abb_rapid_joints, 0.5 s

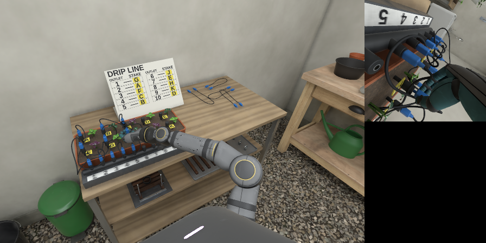R joints 54 57 82 94 -4 10 -135, 652 116 975, 95 8 -30, -10 99 -4, 7, tips 11 30 104, 15 49 105, 3 49 105. Torso joints 417. Base. Camera -21 153 1544, 71 -32 -63, -40 -91 0
MoveAbsJ [53.8,56.8,81.8,93.8,-4.2,10.4,-135.4], vmax, fine, tool0;
g_MoveTo 6.6;
Set_thumb [11.5,30.0,104.1];
Set_index [15.5,49.2,104.5];
Set_middle [2.9,49.1,104.6];
Set_torso [416.8];
Set_base [0.0,0.0,0.0];

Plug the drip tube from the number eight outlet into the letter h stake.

MoveAbsJ [53.6,57.6,81.3,94.2,-4.5,9.9,-135.8], vmax, fine, tool0;
g_MoveTo 0.0;
Set_thumb [16.6,56.2,91.6];
Set_index [16.5,34.0,98.0];
Set_middle [4.1,38.2,99.3];
